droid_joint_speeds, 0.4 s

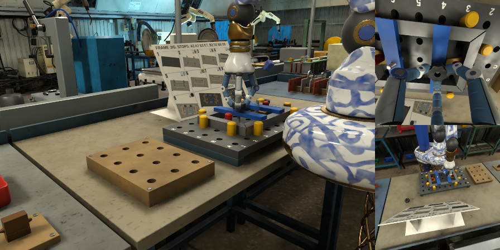R joints 40 15 -4 134 2 31 -65, 295 -218 100, 0 0 -100, 93 35 0, 32, tips 0 -26 146, 21 13 146, -19 10 146. Torso joints 594. Base. Camera 432 638 298, 2 -96 -29, -100 -1 -2

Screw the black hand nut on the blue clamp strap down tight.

[-0.34, 0.03, -0.38, -0.01, 0.21, 0.02, 1.65, 0.88, 0.000, 0.000, 0.000, 0.000, 0.000, 0.000, 0.001, 0.003, 0.001, 0.000, 0.000, 0.000, -0.002]
